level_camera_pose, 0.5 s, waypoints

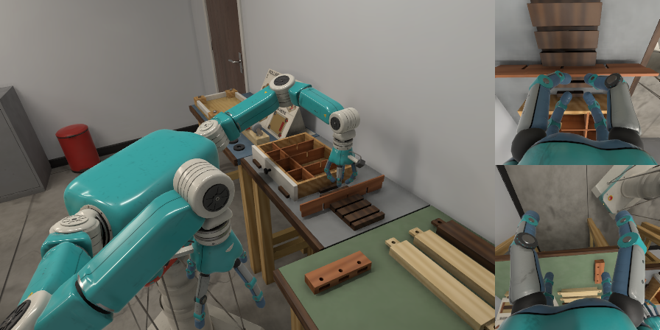R -87 461 373, 0 100 0, 47 0 88, 126, tips 0 -73 123, 72 0 123, 0 72 123, -72 0 123. L 256 604 889, 0 100 0, -38 0 -92, 31, tips 0 22 123, 22 0 124, 0 -22 123, -22 0 123. Base. Camera 710, -5 50 86, 100 10 0
R478615343500600500547500588126t500500500i500500500m500500500r500500500 L564651472500600500462500408031t500500500i500500500m500500500r500500500 B500500500

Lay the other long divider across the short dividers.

L564664472500600500462500407011t500490501i489500500m500511500r510500500
